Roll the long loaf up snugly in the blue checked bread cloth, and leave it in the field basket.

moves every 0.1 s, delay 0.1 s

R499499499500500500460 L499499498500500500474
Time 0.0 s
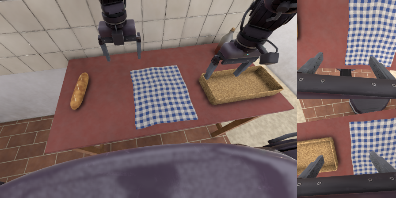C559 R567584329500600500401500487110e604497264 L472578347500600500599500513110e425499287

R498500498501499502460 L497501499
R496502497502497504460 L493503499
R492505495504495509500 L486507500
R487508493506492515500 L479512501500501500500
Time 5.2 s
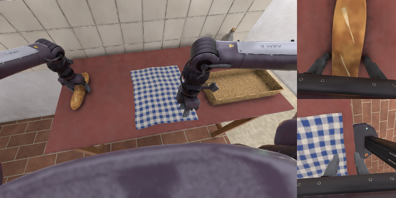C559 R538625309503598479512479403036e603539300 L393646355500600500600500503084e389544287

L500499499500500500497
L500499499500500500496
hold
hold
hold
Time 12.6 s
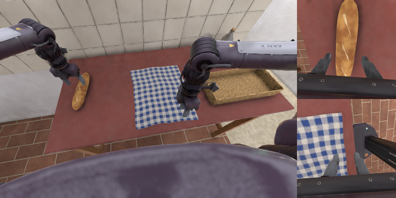C559 R538625309503598479512479403036e603539300 L395628355500600500600500504080e387536284

hold
L500505498
L500511498
L500518499
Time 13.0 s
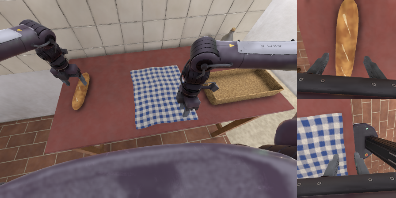C559 R538625309503598479512479403036e603539300 L395630354500600500600500504084e387536284

L500524499
L500527499e505512507
L500525499e507511508
L500519499
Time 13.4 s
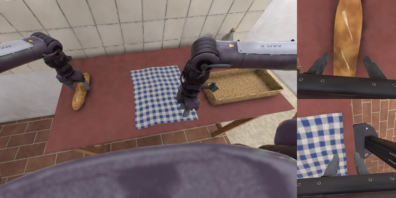C559 R538625309503598479512479403036e603539300 L395641354500600500600500504084e388541285

L500512498
L501505498
hold
hold
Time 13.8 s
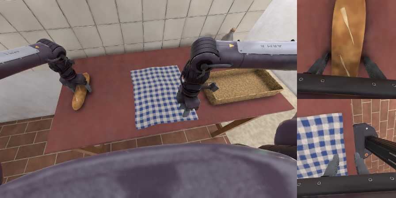C559 R538625309503598479512479403036e603539300 L395646354500600500600500504084e389544287

L500499499500499500497
L500499499500499500496
hold
hold
L500499498500500500497
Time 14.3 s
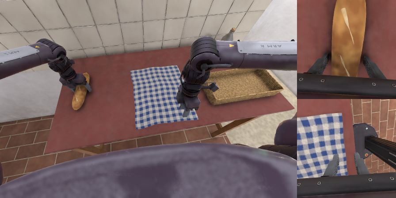C559 R538625309503598479512479403036e603539300 L395646355500600500600500505079e389544287

hold
L501499499500500500497
hold
L500500499500500500497
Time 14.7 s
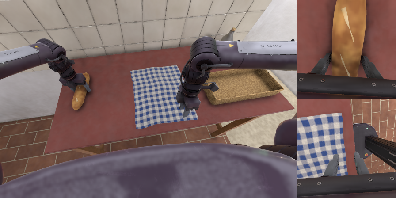C559 R538625309503598479512479403036e603539300 L395646354500600500600500505073e389544287

hold
L501499498500500500497
hold
L500499499500500501497
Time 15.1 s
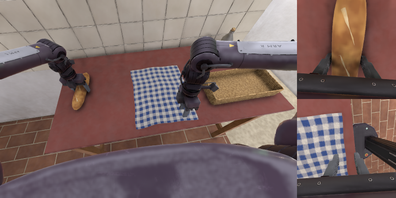C559 R538625309503598479512479403036e603539300 L395646354500600500600500505067e389544287

hold
L501499499500500500497
hold
hold
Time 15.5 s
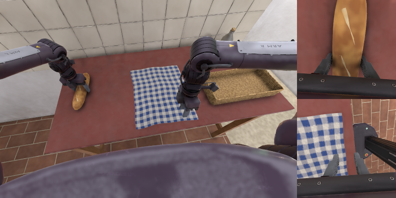C559 R538625309503598479512479403036e603539300 L395646354500600500600500505063e390544287

hold
L500499499501500500497
L500498499501500500496
L503493498500500500509
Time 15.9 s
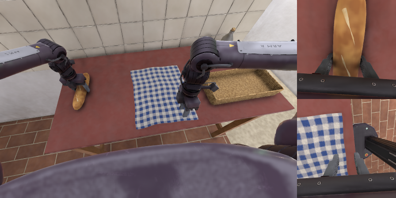C559 R538625309503598479512479403036e603539300 L395646355500600500600500505060e389544287

L506486496500500500497
L512476494
L519470492500502500500
L527475489500508500500
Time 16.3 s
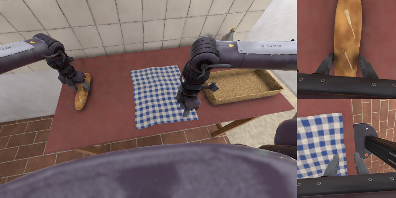C559 R538625308503598479512479403036e603539300 L399639353500600501600500505060e388541285

L535483486500515500500e502488500
L540491484499519500497e505490503
L527497489499513500500e505496504
L509499496500505500497e504500504
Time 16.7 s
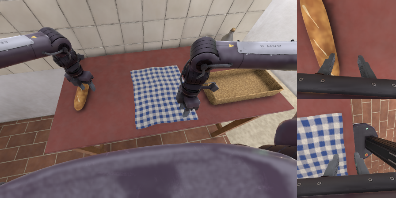C559 R538625309503598479512479403036e603539300 L413632348500600500598500483054e387535283

hold
L499500499500500500497
hold
L501499498500500500497
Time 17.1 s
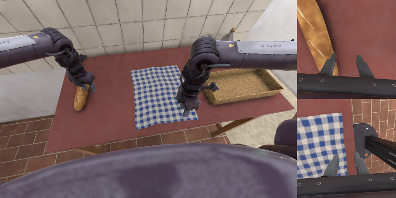C559 R538625309503598479512479403036e603539300 L414632347499600500598501481048e387535283

hold
L500499499500500500497
hold
L500499499500500500497
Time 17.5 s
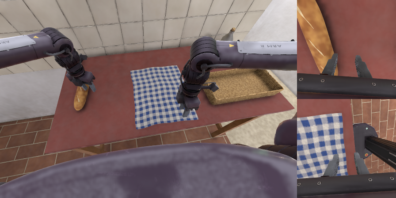C559 R538625309503598479512479403036e603539300 L414632347499600500598501481042e387535283

hold
L500499499500500500497
hold
L501500499500500500497
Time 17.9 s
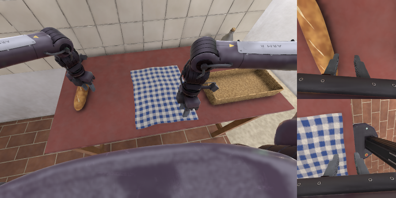C559 R538625309503598479512479403036e603539300 L414632347499600500598501481036e387535283

hold
L500499499501500500497
hold
L500499498500500500497
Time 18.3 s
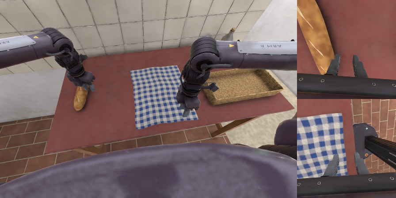C559 R538625309503598479512479403036e603539300 L414632347499600501598501481030e387535283

hold
L500499499500500500497
hold
L500499499500500500497
